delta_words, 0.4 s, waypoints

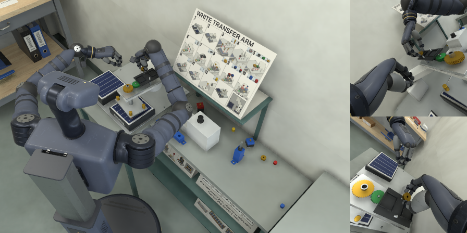R -180 1097 1195, 3 100 2, -59 0 81, 19, tips 15 29 124, 24 63 125, 6 63 125, -10 43 56, -22 42 51. L -314 1114 1247, 51 86 9, -85 52 -14, 0, tips 15 -41 124, 23 -50 125, 7 -50 125, -10 -41 61, -22 -40 55. Base. Camera 2101, -1 78 62, 100 2 0

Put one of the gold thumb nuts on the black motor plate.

R down 5 away 1 tipaway 0 close 14t502515496i499494498m500492497r499500500l501498501 L right 0 tipaway 0t500496499i499502499m500502499r500500501l500500500 B500500501
